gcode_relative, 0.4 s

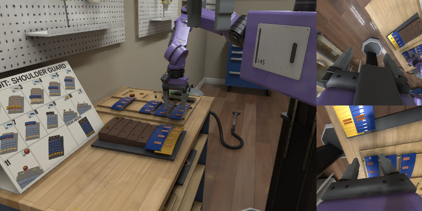R 346 -273 86, 0 0 -100, 76 -65 0, 62. L 485 157 434, 0 0 -100, 0 -100 0, 94. Base. Camera 762 610 462, -34 -87 -36, -93 36 1

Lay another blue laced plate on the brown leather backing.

T1 G91 G1 X-33.9 Y-39.2 Z-9.9 A0.0 B0.0 C-0.4 S61.8
